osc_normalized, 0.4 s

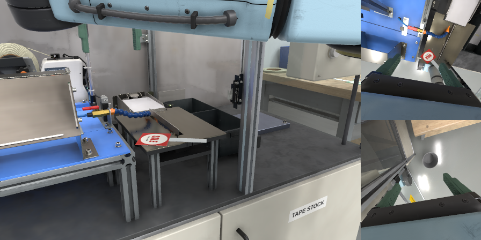R 331 -559 353, 0 0 -100, 0 -100 0, 110. L 483 359 366, 0 0 -100, 4 -100 0, 99. Camera -112 495 402, 84 -42 -33, -45 -89 -1

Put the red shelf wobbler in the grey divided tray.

[0.000, 0.000, 0.000, 0.000, 0.000, 0.000, -1.00, -0.093, -0.107, -0.163, 0.003, -0.001, 0.253, -0.62]
